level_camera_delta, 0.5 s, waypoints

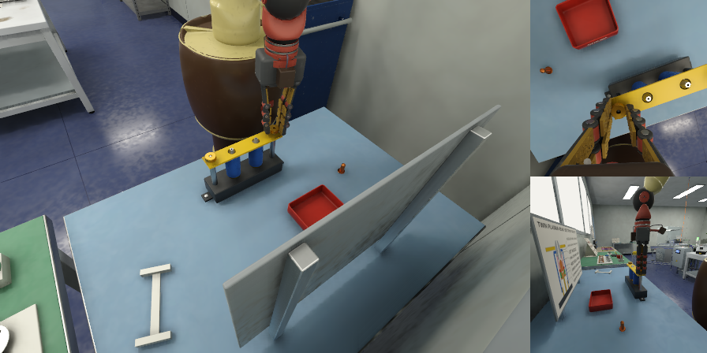R 39 405 509, 0 100 0, -96 -1 -29, 23. Camera 1377, 3 76 64, 100 -4 0

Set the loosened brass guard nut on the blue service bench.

R500497501501380500491
